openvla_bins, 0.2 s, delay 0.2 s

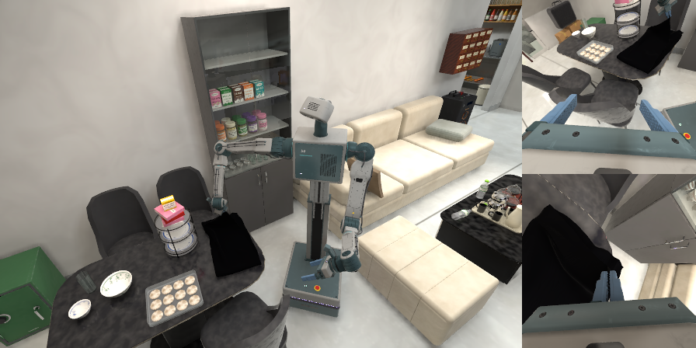R -275 263 1926, 4 36 93, 38 -87 32, 3. L 221 449 1225, -75 39 54, 47 -25 84, 110. Camera 2162, -8 -83 -55

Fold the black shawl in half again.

139 125 147 130 140 141 11 128 128 128 128 128 128 255
